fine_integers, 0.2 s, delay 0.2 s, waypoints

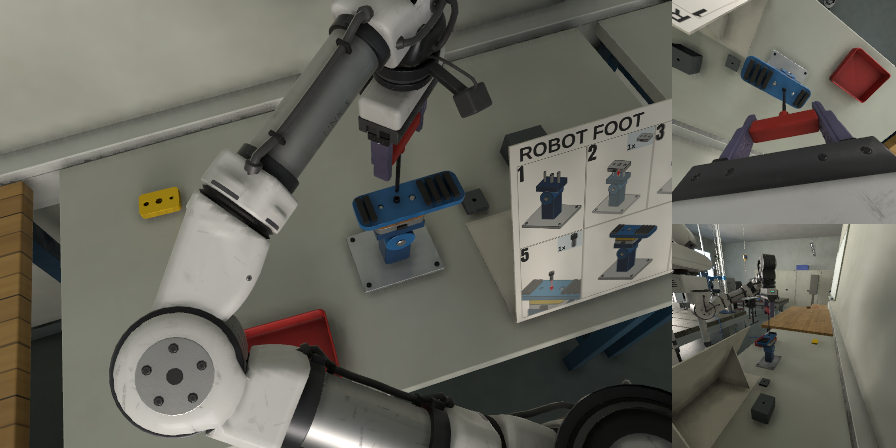R 631 -95 296, 0 0 -100, -42 91 0, 75. Base. Camera 330 163 785, 45 -23 -86, -57 -82 -8
63129,-9490,29586,-6802,30640,0,7546,0,0,0

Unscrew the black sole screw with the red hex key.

63028,-9564,29981,8749,30132,11,6559,-42,45,-3
